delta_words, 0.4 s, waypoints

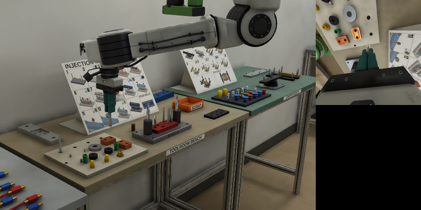R -169 444 1373, 0 100 0, -75 0 66, 6. Base. Camera 570, 1 30 96, 100 -2 0

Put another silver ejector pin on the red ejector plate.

R right 142 up 10 away 74 tipaway 0 close 6 B500500500
